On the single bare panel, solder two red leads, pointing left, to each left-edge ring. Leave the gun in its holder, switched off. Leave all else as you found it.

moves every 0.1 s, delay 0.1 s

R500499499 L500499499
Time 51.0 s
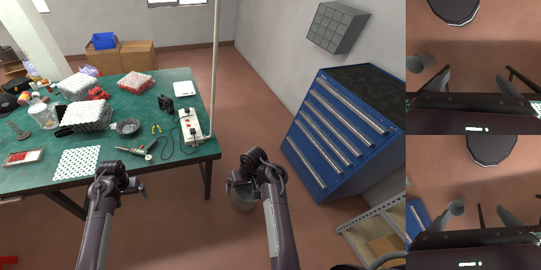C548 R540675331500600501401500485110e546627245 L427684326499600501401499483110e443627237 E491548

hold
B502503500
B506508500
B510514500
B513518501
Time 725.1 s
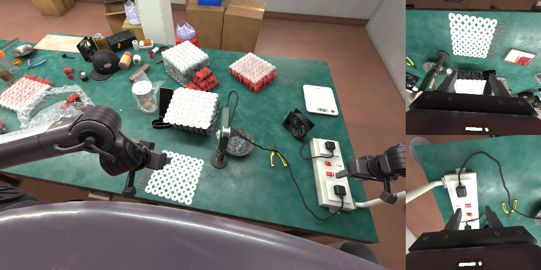C558 R629661303502599515401500517062e629569222 L463639312509590542403499523075e382575277 E512558

R464488469500500501534
R465489470
R465488470
R466488470
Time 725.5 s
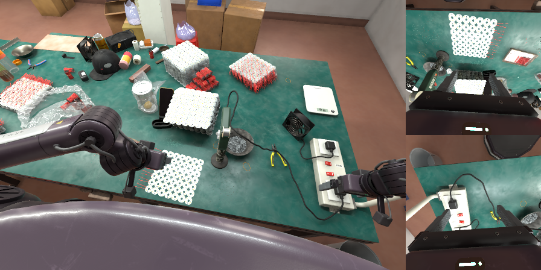C558 R613656289502599515401499517110e631555214 L463639313509590543403499523075e382575277 E512558

R476492478
R490496491
hold
hold
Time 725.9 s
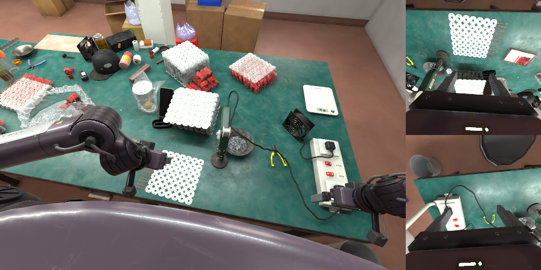C558 R604652281502599515402499517110e631546212 L463639313509590543403499523075e383575277 E512558

hold
hold
hold
hold
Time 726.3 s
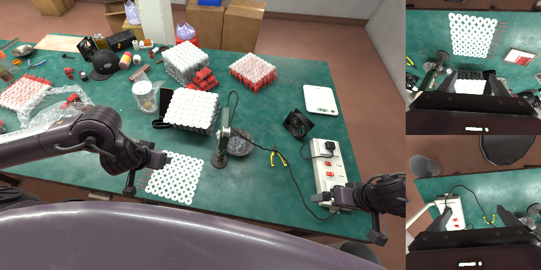C558 R603653281501599515401499517110e631546211 L463639313509590542403499523075e382575277 E512558

hold
hold
hold
hold
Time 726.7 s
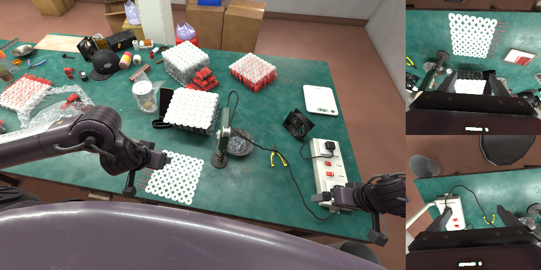C558 R604653281501599515401499517110e631546212 L463639313509590542403499523075e382575277 E512558

hold
hold
hold
hold
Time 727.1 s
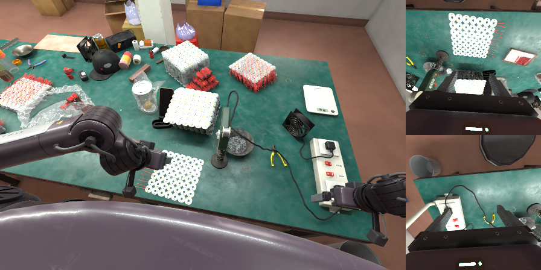C558 R604653281501599515401499517110e631547212 L463639313509590542403499523075e382575277 E512558

hold
hold
hold
hold
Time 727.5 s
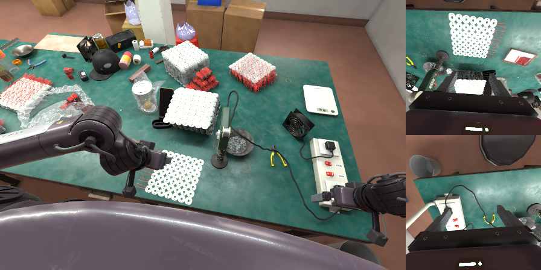C558 R604653281501599515401499517110e631547212 L463639313509590542403499523075e382575277 E512558

hold
hold
hold
hold
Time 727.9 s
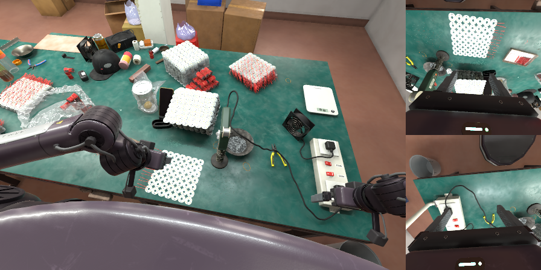C558 R604653281501599515401499517110e631547212 L463639313509590542403499523075e382575277 E512558

done
